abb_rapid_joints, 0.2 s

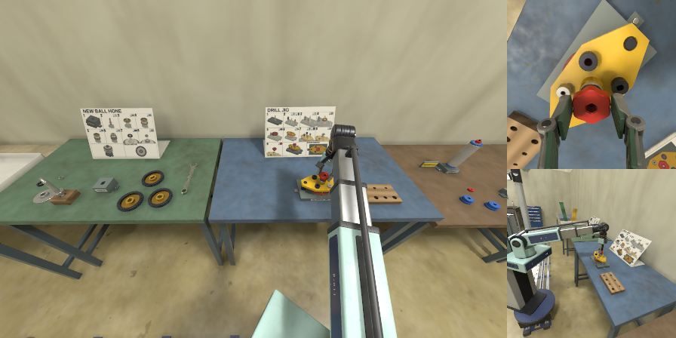R joints -22 102 108 108 -1 -102 36, 665 242 127, 1 -1 -100, 25 97 -1, 46. Torso joints 574. Base. Camera 22 216 716, 58 40 -71, 56 -83 0
MoveAbsJ [-21.7,102.0,107.5,107.5,-0.5,-101.8,36.0], vmax, fine, tool0;
g_MoveTo 45.8;
Set_torso [574.3];
Set_base [0.0,0.0,0.0];

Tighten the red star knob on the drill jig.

MoveAbsJ [-21.6,101.9,108.0,108.0,-0.3,-101.9,60.5], vmax, fine, tool0;
g_MoveTo 36.1;
